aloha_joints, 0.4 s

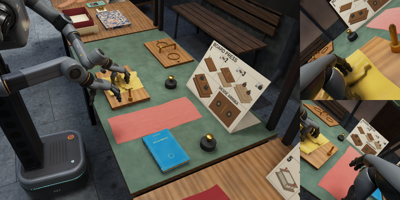R joints -33 58 14 130 52 -54 11, 420 -419 183, 0 -1 -100, 99 14 0, 96, tips 16 -12 122, 29 106 123, 6 107 125, -18 107 121. L joints 46 4 -79 69 7 -74 95, 542 -124 41, 2 0 -100, -99 -13 -2, 62, tips 17 -7 124, 27 -85 125, 6 -86 124, -16 -85 121. Torso joints 782. Base. Camera 377 -1291 899, 21 73 -65, 96 -29 -1
[0.804, 0.077, -1.384, 1.206, 0.124, -1.293, 1.655, 0.65, 0.017, -0.007, 0.124, 0.027, -0.085, 0.125, 0.006, -0.086, 0.124, -0.016, -0.085, 0.121, -0.576, 1.019, 0.249, 2.261, 0.904, -0.947, 0.191, 1.00, 0.016, -0.012, 0.122, 0.029, 0.106, 0.123, 0.006, 0.107, 0.125, -0.018, 0.107, 0.121, 0.782, 0.000, 0.000, 0.000]

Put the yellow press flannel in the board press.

[0.808, 0.072, -1.385, 1.180, 0.123, -1.274, 1.655, 0.85, 0.018, 0.007, 0.123, 0.028, -0.093, 0.125, 0.006, -0.094, 0.124, -0.017, -0.094, 0.121, -0.575, 1.020, 0.249, 2.259, 0.906, -0.947, 0.191, 1.00, 0.017, -0.012, 0.121, 0.029, 0.106, 0.123, 0.006, 0.107, 0.124, -0.018, 0.106, 0.121, 0.782, 0.000, 0.000, -0.001]
